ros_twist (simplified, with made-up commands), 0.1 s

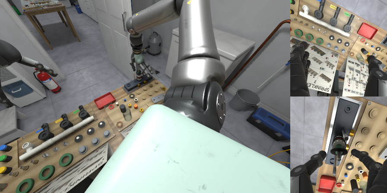R 480 -572 121, 0 0 -100, -100 0 0, 55, tips 0 -37 145, 23 103 129, 0 36 146, -23 103 129. L 557 -67 363, 0 0 -100, 0 -100 0, 126, tips 0 76 145, 23 -74 147, 0 -74 147, -23 -74 147. Camera 96 -67 621, 33 -52 -79, -84 -54 0

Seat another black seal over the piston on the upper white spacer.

right_twist: {linear: {x: 0.000, y: -0.003, z: 0.000}, angular: {x: -0.31, y: 0.00, z: 0.00}}
right_gripper: {position: 0.056}
right_thumb: {thumb_x: 0.000, thumb_y: 0.000, thumb_z: 0.000}
right_index: {index_x: 0.000, index_y: 0.000, index_z: 0.000}
right_middle: {middle_x: 0.000, middle_y: 0.000, middle_z: 0.000}
right_ring: {ring_x: 0.000, ring_y: 0.000, ring_z: 0.000}
left_twist: {linear: {x: 0.000, y: 0.000, z: 0.000}, angular: {x: 0.00, y: 0.00, z: 0.00}}
left_gripper: {position: 0.126}
left_thumb: {thumb_x: 0.000, thumb_y: 0.000, thumb_z: 0.000}
left_index: {index_x: 0.000, index_y: 0.000, index_z: 0.000}
left_middle: {middle_x: 0.000, middle_y: 0.000, middle_z: 0.000}
left_ring: {ring_x: 0.000, ring_y: 0.000, ring_z: 0.000}
